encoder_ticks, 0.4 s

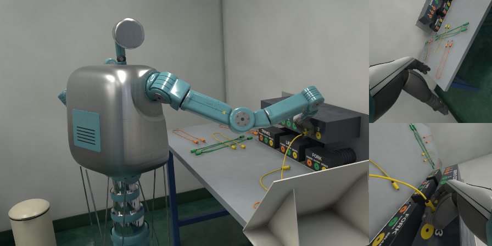R joints 44 50 18 53 65 -92 -101, 507 -600 161, 35 -20 -92, 49 87 0, 4, tips 19 33 107, 18 58 108, 6 45 62. L joints 21 66 10 119 81 -83 -24, 438 382 262, 18 17 -97, -68 73 0, 96, tips 15 12 123, 21 -106 124, 4 -106 125. Torso joints 318. Base. Camera -919 -1196 653, 72 64 -26, 65 -76 -7
2552,2612,2250,2656,2785,1002,897,4,19,33,107,18,58,108,6,45,62,2283,2805,2160,3404,2970,1106,1771,96,15,12,123,21,-106,124,4,-106,125,318,0,0,2048

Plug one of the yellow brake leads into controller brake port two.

2602,2617,2221,2594,2780,1001,854,0,19,49,98,21,43,98,6,45,63,2288,2805,2154,3402,2970,1107,1771,96,15,12,123,21,-106,124,4,-106,125,318,0,0,2048
